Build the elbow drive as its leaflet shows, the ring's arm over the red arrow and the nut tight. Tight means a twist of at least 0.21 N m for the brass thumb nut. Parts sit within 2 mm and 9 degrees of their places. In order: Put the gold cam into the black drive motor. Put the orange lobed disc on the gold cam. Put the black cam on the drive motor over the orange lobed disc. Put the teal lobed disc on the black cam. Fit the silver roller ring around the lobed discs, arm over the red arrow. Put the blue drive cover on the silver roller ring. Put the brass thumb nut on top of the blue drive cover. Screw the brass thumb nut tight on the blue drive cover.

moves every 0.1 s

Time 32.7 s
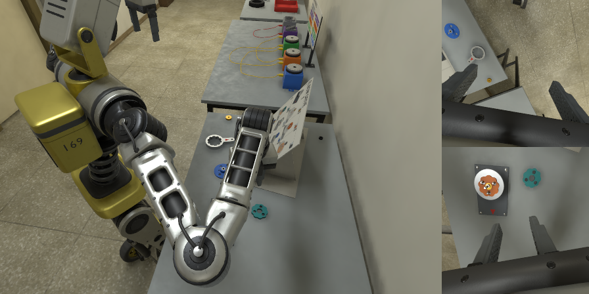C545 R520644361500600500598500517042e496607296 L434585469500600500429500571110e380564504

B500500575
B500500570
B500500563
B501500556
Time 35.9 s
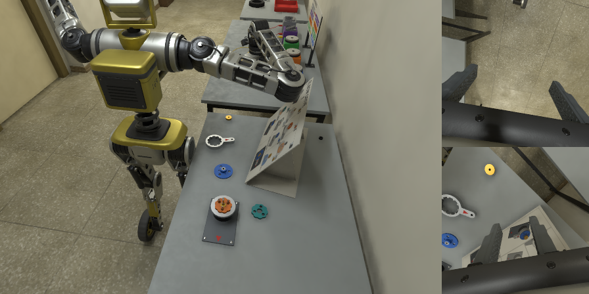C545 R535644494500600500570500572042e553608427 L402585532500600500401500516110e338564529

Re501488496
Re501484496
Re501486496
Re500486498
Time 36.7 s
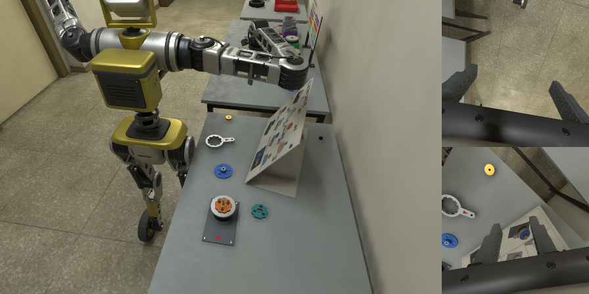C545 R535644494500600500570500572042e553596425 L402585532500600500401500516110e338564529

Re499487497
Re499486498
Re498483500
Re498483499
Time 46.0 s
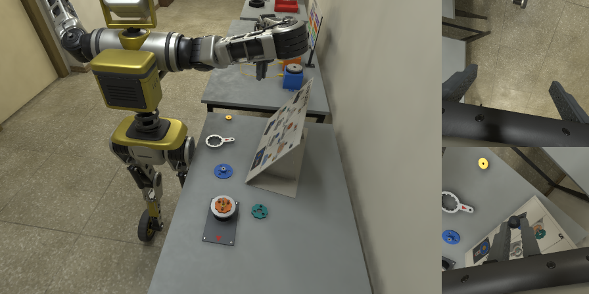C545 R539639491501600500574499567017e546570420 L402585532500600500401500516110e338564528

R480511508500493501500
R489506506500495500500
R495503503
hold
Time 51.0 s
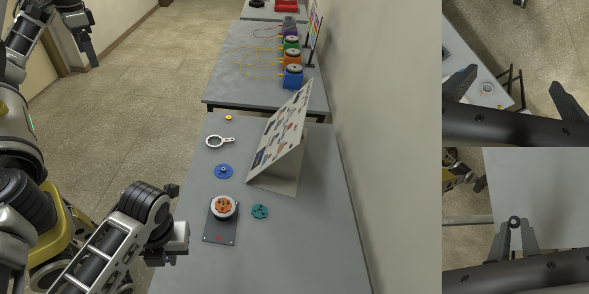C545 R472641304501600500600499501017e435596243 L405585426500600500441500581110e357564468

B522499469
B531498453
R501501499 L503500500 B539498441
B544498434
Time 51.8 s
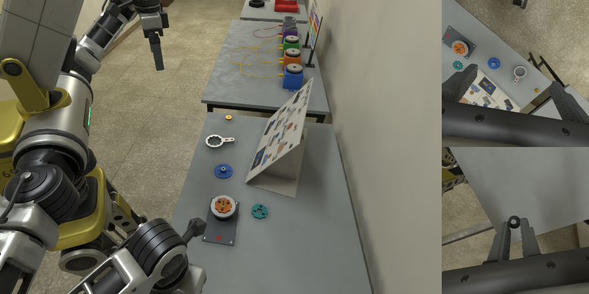C545 R480642286500600500595500468017e424596240 L457585423500600500471500596110e426564479

B531498454
B522499468
R500500500 B511500483
hold
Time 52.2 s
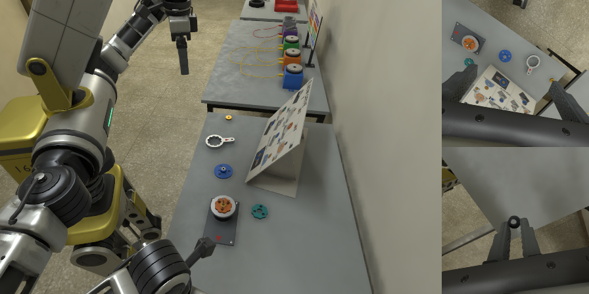C545 R481642280500600500591500458017e421596240 L474585418500600500482500598110e448564477

R499499501 L497500501
hold
hold
hold
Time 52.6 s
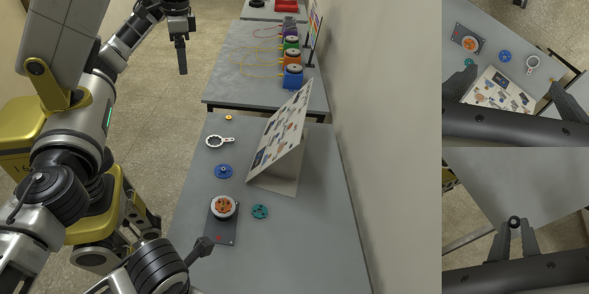C545 R481642280500600500591500458017e421596240 L472585419500600500482500598110e447564477

hold
R500500501500499500500
R502502507500495500500
R504505515501489500500
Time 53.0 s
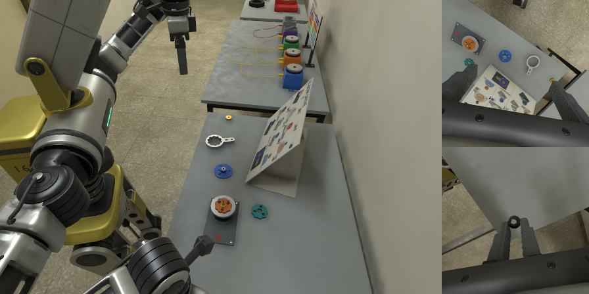C545 R481642281500600500592500461017e423596240 L472585419500600500482500598110e447564477

R507508526501480500500
R509510535502472499500
R510511541502467499500
R511511545502465500500
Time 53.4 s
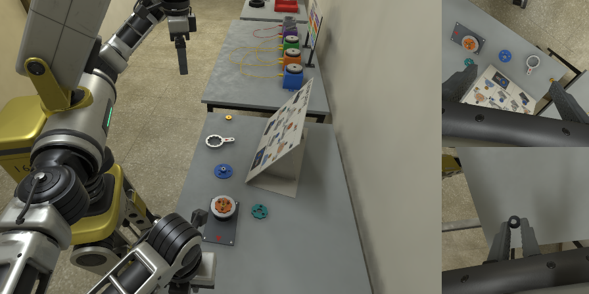C545 R485646295501600502600499499017e436595240 L472585419500600500482500598110e447564477

R512512546502464501500
R512513545502464501500
R511513545503464501500
R511513545503464500500e550503526
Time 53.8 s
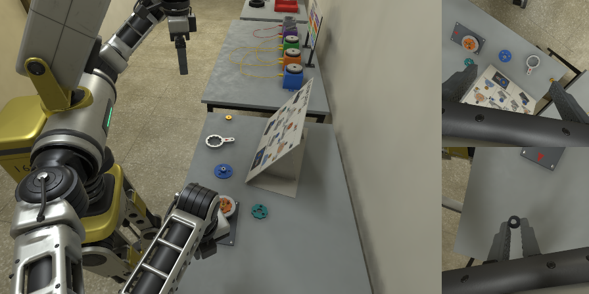C545 R490651315497600504586500551017e460598247 L472585419500600500482500598110e447564477

R511513545502464501500e549504531
R512513545501464501500
R511513545501464501500
R511513545502464502500
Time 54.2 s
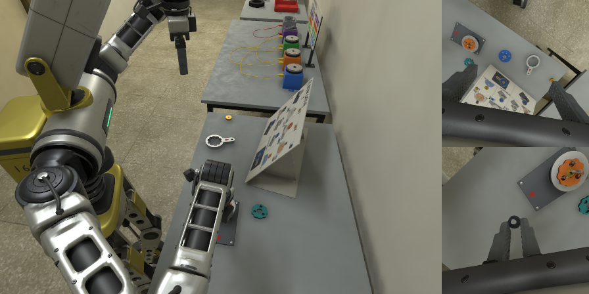C545 R495657335493600503547500589017e481601263 L473585419500600500482500598110e447564477

R511513545501464502500
R511513544501464501500
R511514544501464501500
R511515542500465502500e521506548
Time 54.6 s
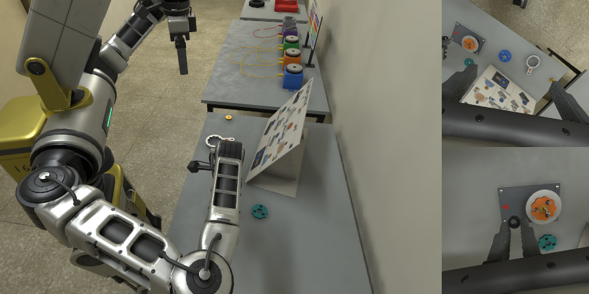C545 R499663354489599499494500600017e494605283 L472585419500600500482500598110e447564477

R510517537500470502500e516503545
R508517530500478501500e510506537
R506515520500488500500
R503513511500496500500
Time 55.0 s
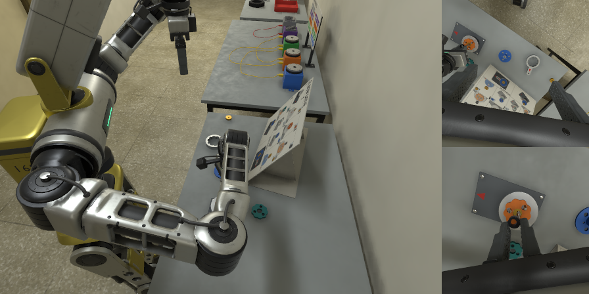C545 R503670367487599494461500592017e499607300 L472586419500600500482500598110e447564477

R502510504
R500506501
R500503500
R500502500
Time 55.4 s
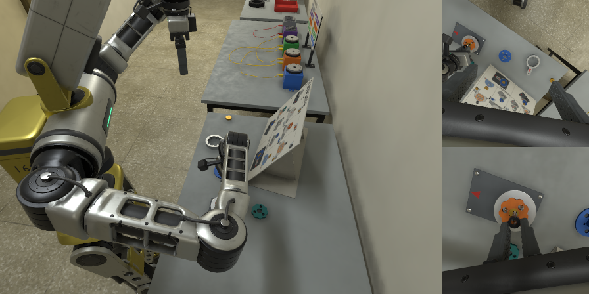C545 R503673369488599494460500592017e499609301 L472585419500600500482500598110e447564477

R500502500
hold
hold
hold
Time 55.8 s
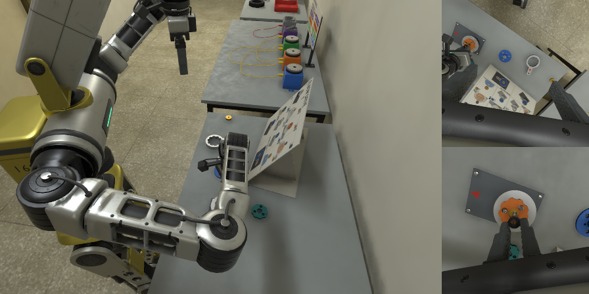C545 R503674369488599494460500592017e499609301 L472585419500600500482500598110e447564477

R500501499500500500509
R500502499
R500503500500500500509
R500504500500500500509
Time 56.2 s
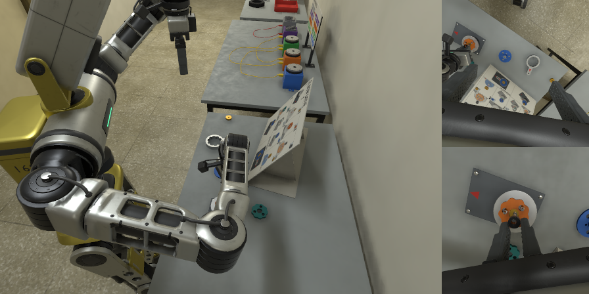C545 R503675368488599494460500592017e499610301 L472585419500600500482500598110e447564477

R500504500
R500505500
R500507500500500500509
R500510501
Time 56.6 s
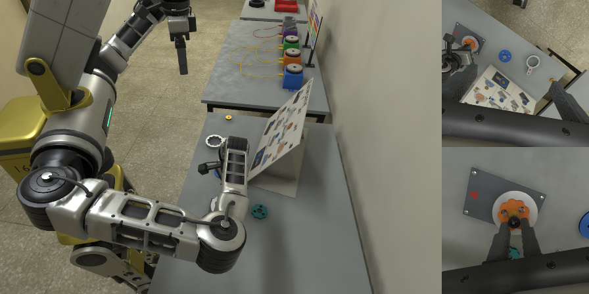C545 R503678368487599494460500592018e499611301 L472585419500600500482500598110e447564477

R500511501
R500510500
R501508499500505500500
R502505499500510500500
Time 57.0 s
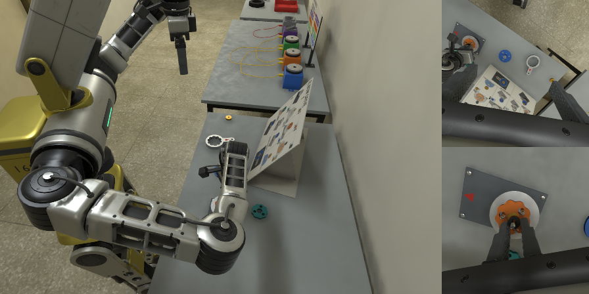C545 R503682368487599495465500594018e499613302 L472585419500600500482500598110e447564477

R501503498500508500500
R498501498500501500500
R496501500500489500500
R497501503500480500500
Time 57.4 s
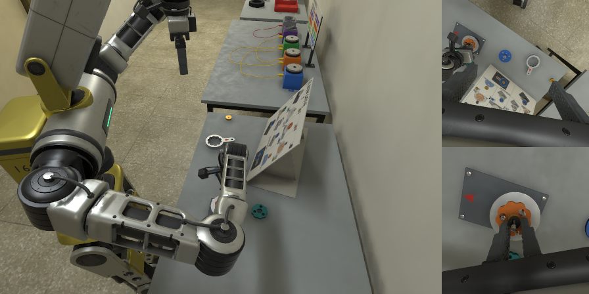C545 R503682368488599494459500591018e498614301 L472585419500600500482500598110e447564477

R499501503500485500500
R502501503500496500500
R504501500500510500500
R504502498501520500500
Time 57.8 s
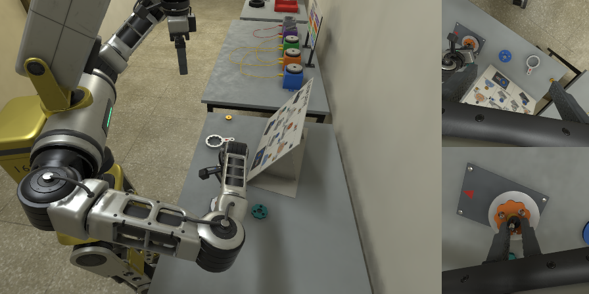C545 R503683369487599494460500592018e499613303 L472585419500600500482500598110e447564477

R501502497
R498501498500500500500
R497501500499492500500
R497502501499489500500
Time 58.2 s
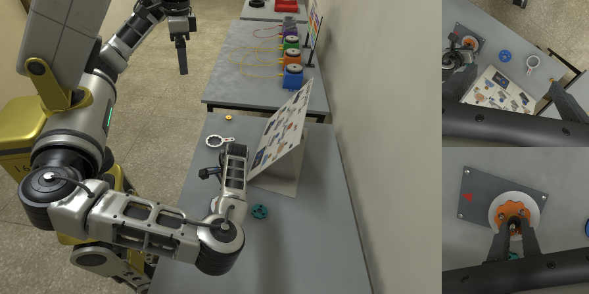C545 R503683369488599495461500592018e498614301 L473586419500600500482500598110e447564477

R499502501500494500500
R500503501500501500500
R500504501
R500504500500501500500
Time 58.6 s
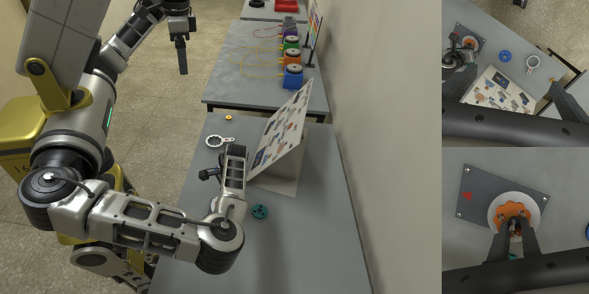C545 R503684369488599494460500592018e498614302 L472585418500600500482500598110e447564477

hold
hold
hold
R500500500500500500515
R500500500500500500506
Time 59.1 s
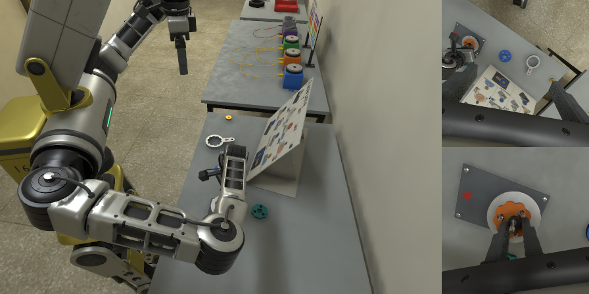C545 R503685369488599495460500592032e498615302 L472585419500600500482500598110e447564477

hold
hold
R500496500
R500487500
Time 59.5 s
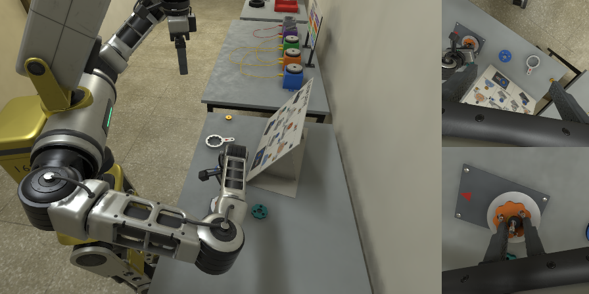C545 R503684369488599495460500592024e498614302 L472585419500600500482500598110e447564477

R502477500
R504469501501501499500
R518476500501502497540
R538496499502503496540
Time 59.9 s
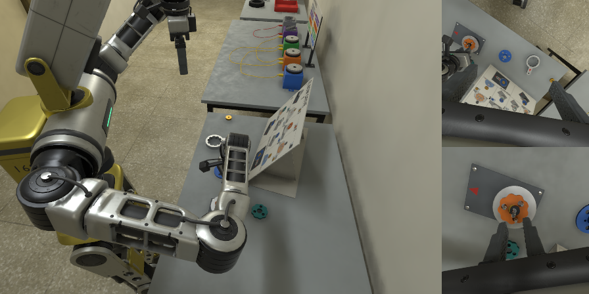C545 R506673369490599496461500592032e499609301 L472585419500600500482500598110e447564477

R551516499502504495540
R554527500502504495516
R546531500501503495500
R534531500501502496500
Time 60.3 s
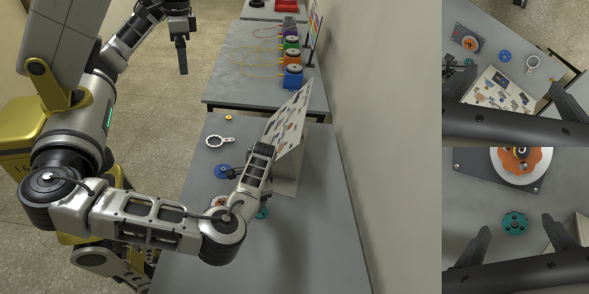C545 R528683369496600499467500594078e499613306 L473585419500600500482500598110e447564477

R521527500501501497500
R509520500501501497500
R502512500
hold
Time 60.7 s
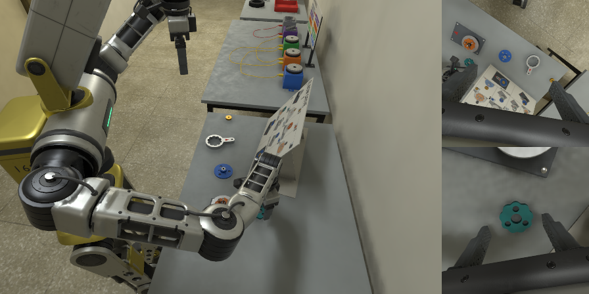C545 R533691368500600500468500595078e499617309 L472585419500600500482500598110e447564477

hold
hold
R500505501
R500511502
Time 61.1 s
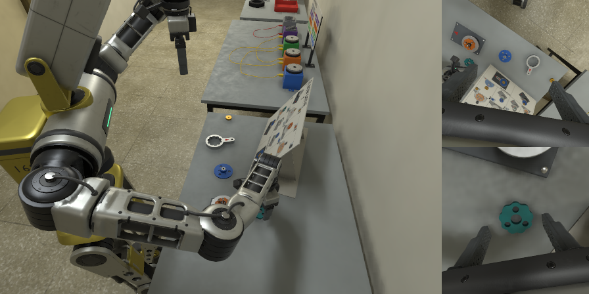C545 R533692369500600500468500595078e498617309 L472585419500600500482500598110e447564477

R500514502
R500514501
R500510500
R500506501
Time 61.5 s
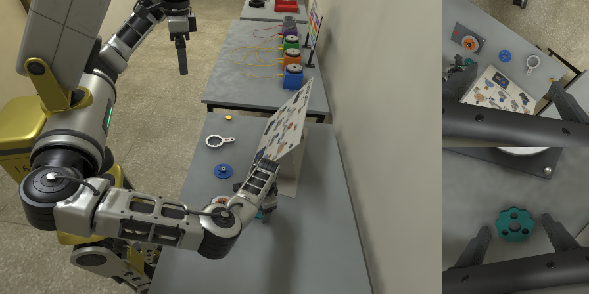C545 R533698369500600500468500595078e498620311 L472585419500600500482500598110e447564477

hold
hold
R500500500500500500460
R500500500500500500460
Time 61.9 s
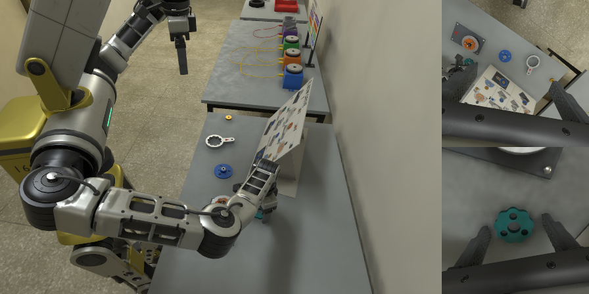C545 R533699369500600500468500595066e498620311 L472585419500600500482500598110e447564477

R500500500500500500460
R500500500500500500490
R500500500500500500490
R500500500500500500490
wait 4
R500490500
R500479500500502500500
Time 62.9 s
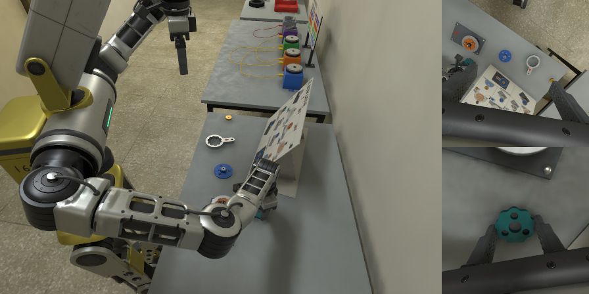C545 R533698369500600500468500595055e498620311 L472585419500600500482500598110e447564477

R496465499501511500500
R488457499500522500500
R475455499500530500500
R461459498500533501500
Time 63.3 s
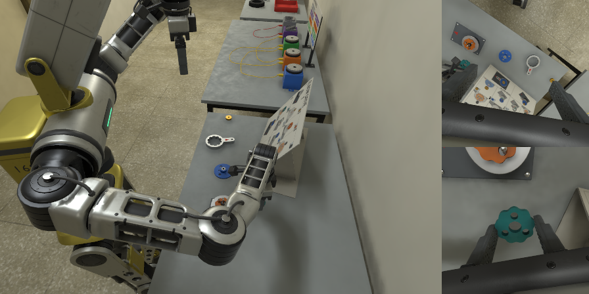C545 R528680369501600500496500600055e499612304 L473585419500600500482500598110e447564477

R450469497500535501500
R445481497500534501500
R452498498500526501500
R465513499500518501500
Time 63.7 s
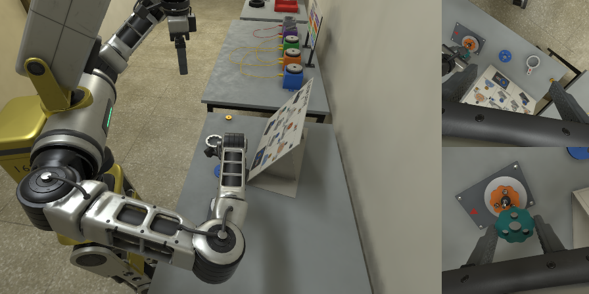C545 R507671368501600501541499591055e498610296 L472585419500600500482500598110e447564477

R481519500500509501500
R493516500500503501500
R499510500
R500507500
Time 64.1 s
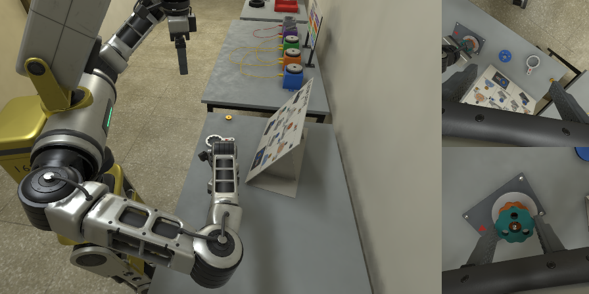C545 R502677368500600500549500587055e497614296 L472585419500600500482500598110e447564477

R500504501
R500502501
R500502500
hold
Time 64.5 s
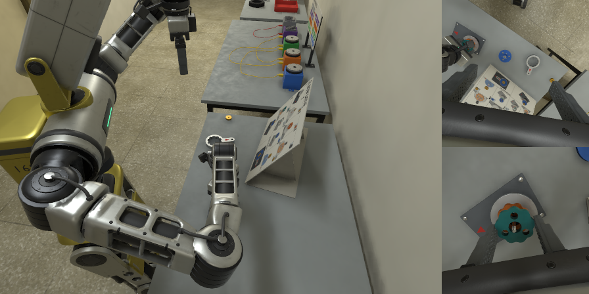C545 R502679368500600500549500587055e497614296 L472585419500600500482500598110e447564477

hold
hold
R501502499500500500509
R501505498
R500506499
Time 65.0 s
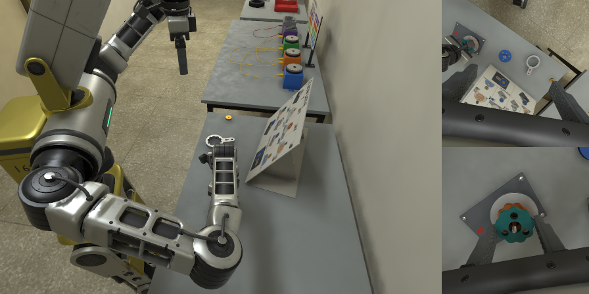C545 R502680368500600501549500587056e497615296 L472585419500600500482500598110e447564477

R500505501500501500509
R500503501
R500502500
R500502499
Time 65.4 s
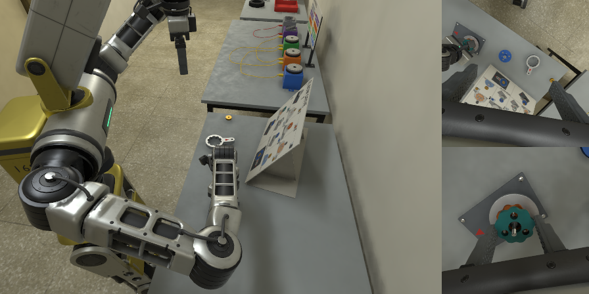C545 R502682368500600500550500587056e497616296 L472585419500600500482500598110e447564477

R500502499
R500501501
R501501502
R500501501
